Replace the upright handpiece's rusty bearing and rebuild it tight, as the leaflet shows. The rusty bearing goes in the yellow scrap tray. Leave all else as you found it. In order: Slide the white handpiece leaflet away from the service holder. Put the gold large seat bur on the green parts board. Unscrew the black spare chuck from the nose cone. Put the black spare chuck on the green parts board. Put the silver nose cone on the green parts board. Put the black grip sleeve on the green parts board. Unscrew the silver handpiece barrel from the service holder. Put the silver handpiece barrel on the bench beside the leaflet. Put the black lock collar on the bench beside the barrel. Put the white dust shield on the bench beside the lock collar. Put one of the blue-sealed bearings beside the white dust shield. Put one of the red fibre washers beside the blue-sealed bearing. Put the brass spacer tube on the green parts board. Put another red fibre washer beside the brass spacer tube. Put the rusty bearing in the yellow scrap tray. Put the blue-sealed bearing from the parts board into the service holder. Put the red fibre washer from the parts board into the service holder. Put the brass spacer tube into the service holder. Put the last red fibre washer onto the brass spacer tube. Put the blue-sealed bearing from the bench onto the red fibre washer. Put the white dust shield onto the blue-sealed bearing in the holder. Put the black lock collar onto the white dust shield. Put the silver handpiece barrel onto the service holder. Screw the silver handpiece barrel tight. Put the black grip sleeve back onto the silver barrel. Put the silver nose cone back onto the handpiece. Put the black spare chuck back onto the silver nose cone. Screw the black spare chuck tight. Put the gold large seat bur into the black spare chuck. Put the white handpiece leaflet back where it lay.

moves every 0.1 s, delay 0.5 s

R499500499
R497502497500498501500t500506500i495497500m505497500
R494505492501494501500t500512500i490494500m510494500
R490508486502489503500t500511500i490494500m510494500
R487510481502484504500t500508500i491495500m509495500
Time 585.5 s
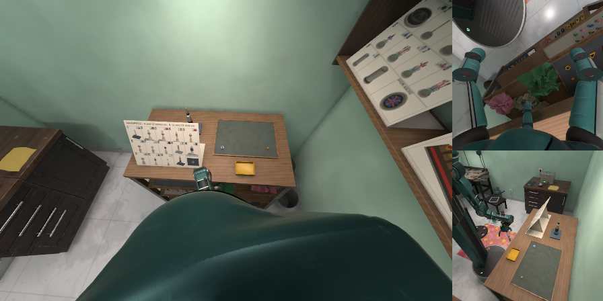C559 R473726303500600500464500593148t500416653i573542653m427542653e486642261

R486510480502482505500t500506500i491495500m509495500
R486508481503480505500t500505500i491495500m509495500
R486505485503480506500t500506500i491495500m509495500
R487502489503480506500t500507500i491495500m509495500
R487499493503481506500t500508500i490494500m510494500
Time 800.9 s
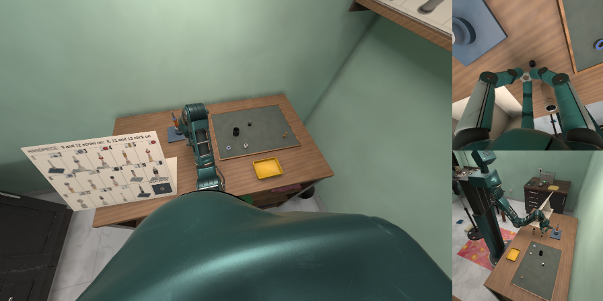C559 R463650351500600500568501427014t500482652i511506652m486508652e486633285

R501501499i485495493m515492492
R502508499i485495493m515492492
R503514500i485495492m515492492
R502515500i485495492m515492492
R501512499501500500500t500508497i489496494m512494494
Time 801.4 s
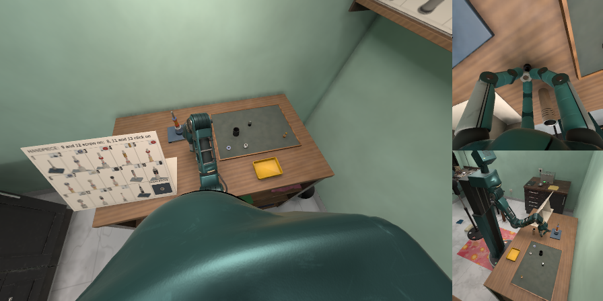C559 R464655350500600500568500427014t500482652i511506652m486508652e486634283

R501507498t500503499i496499498m504498498
Rt500499500i501500500m499500500
R500500499i501501500m499501500
Rt500498500i501501500m499501500
Rt500498500i502501500m498501500
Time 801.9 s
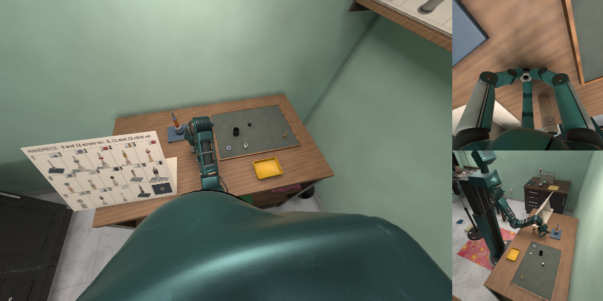C559 R464660350500600500568500427015t500482652i511506652m486508652e487635280

Rt500494500i506503500m495503500
Rt500494500i509505500m494503500
Rt500497500
hold
hold
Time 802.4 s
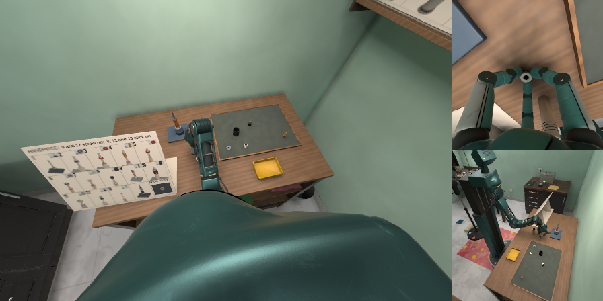C559 R464661350500600500568500427020t500479653i513508653m484509653e487635279

hold
R500489500
R499476501
R494462506
R488454511500498500500
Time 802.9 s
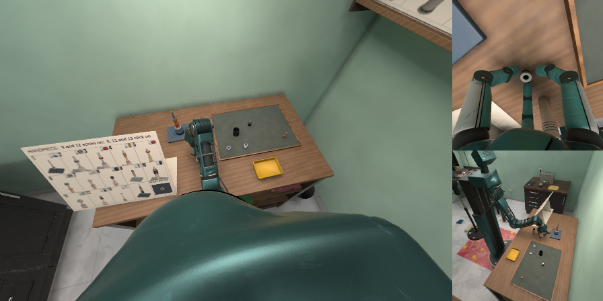C559 R464661350500600500568500427034t500474653i522513653m478512653e487635280

R482450516500497500500
R479451519500497500500
R477451521500497500500
R477451522500496500500
R475453523500496500500
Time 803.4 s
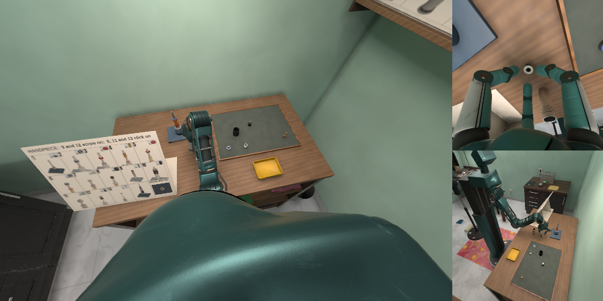C559 R462647352500600501569500427034t500474653i522513653m478513653e485631288

R474458525500496500500
R470471528500495500500
R468484530500495501500
R473495525501496501500
R481500518
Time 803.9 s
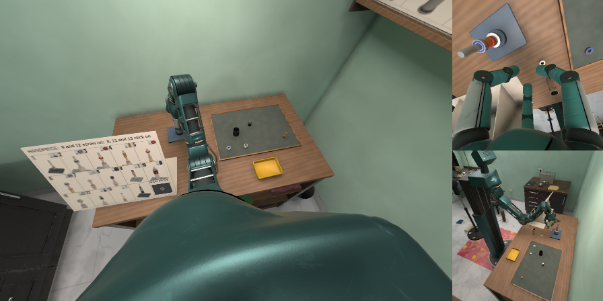C559 R450622364500600500573500432034t500474653i522513653m478513653e476612307

R491502508501498500500
R497501502501499500500
hold
hold
R501511499
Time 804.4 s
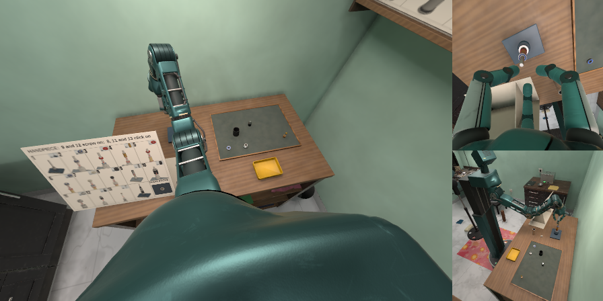C559 R437614377500600500578500437034t500474653i522513653m478513653e468596315

R501524499
R501536499
R501540499
R500534499
R500523499
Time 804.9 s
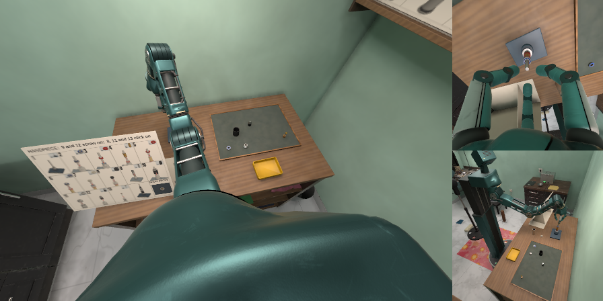C559 R436616378500600501578500438034t500474653i522513653m478513653e468596315

R500511499
hold
hold
Rt500503500i497498500m503498500
Rt500505500i495497500m505497500
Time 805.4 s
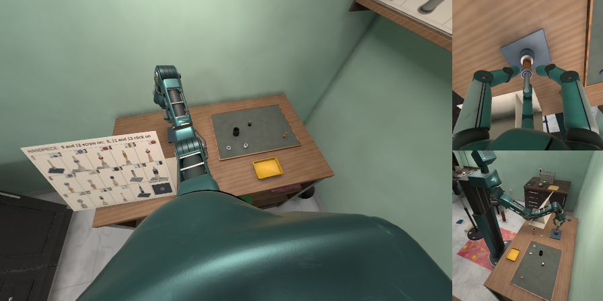C559 R436632378500600500578500438034t500474653i522513653m478513653e469604311

Rt500505500i495497500
Rt500505500i494497500m505497500
Rt500505500i494497500m505497500
Rt500505500i494497500m505497500
Rt500501500i494497499m501500499
Rt500505497i493496496m507496496
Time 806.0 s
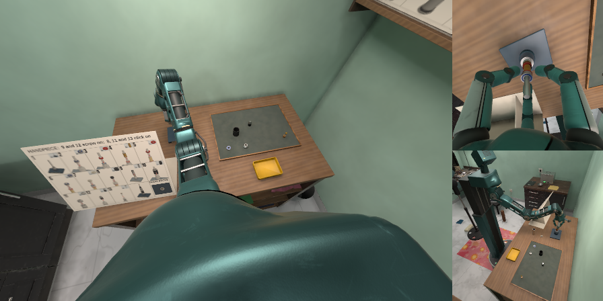C559 R436633378500600500578500438027t500478653i519511653m481511653e470605310

Rt500510495i487493492m514492492
hold
hold
R501490498
R501480499
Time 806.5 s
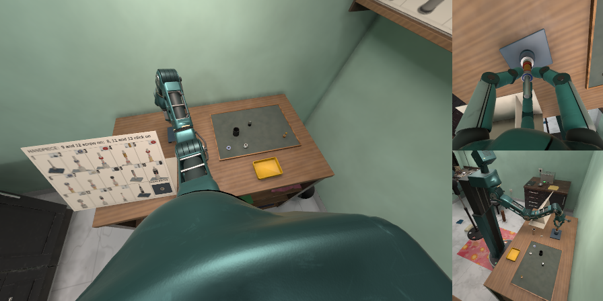C559 R436633378500600500578500438018t500482653i514508654m484509653e470605310

R500472499
R500470499
R501469498
R502471497
R507477493500501500500
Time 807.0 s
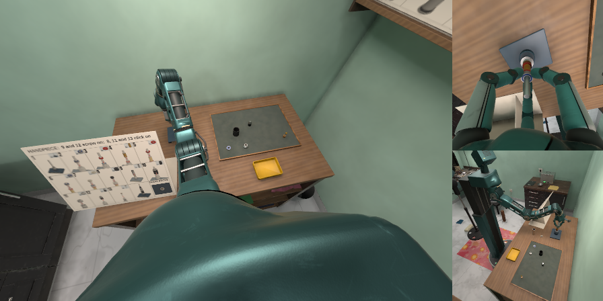C559 R436631378500600501578500438016t500483652i513508653m485508653e469603311

R512484487500502500500
R520498479499503500500
R525509474499504500500t500510495i488493493m513491493
R528524472499504500500t500512495i486492492m514490492
R527535473500504500500t500513494i485491491m516490491
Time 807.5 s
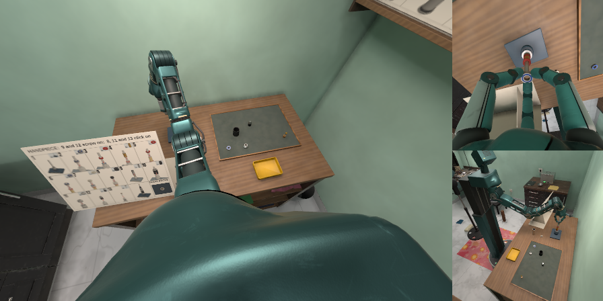C559 R436616377500600501578500438016t500483652i513508653m485508653e468597315

R526541474500504500500i484491490m517489490
R525542475499504500500m517489490
R525542475499504500500m517489490
R525542475500504500500m516489490
R522541478500504499500m516489490
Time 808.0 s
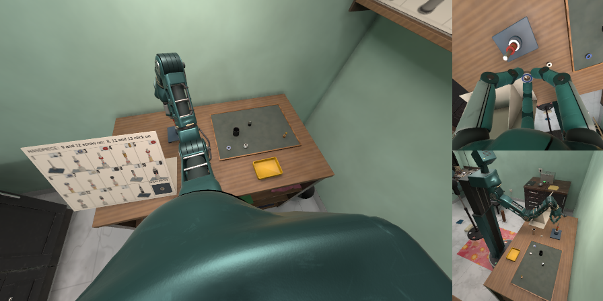C559 R447620366500600501574501433016t500483652i513508653m486508653e475611307

R518538481m516489490
R511530488m516489490
R505521494500501500500m516489490
R502512498m516489490
Rm516489490
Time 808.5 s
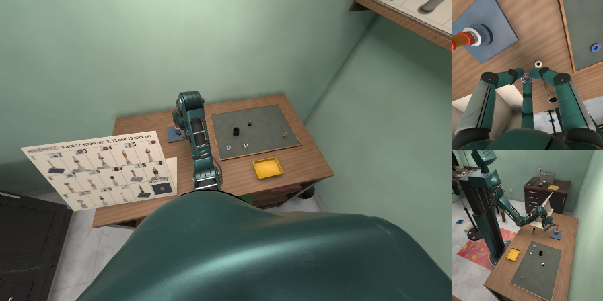C559 R460642354499600501569501428016t500483652i513507652m486508652e484629290

Rm516489491
Rm516489491
R500500499m516489490
R500506500m516488490
R500513500t500513493m516488490
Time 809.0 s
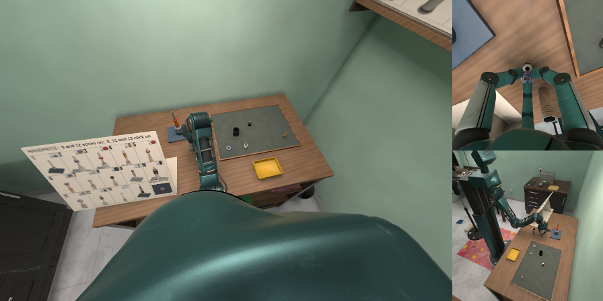C559 R464654350500600500567500426016t500483652i513508652m486508652e486634283

R501515499m516488490
R501512499t500510495i488493493m512491493
R501506499t500503499i496498498m504497498
Rt500499500i501500500m499500500
R500500499t500499500
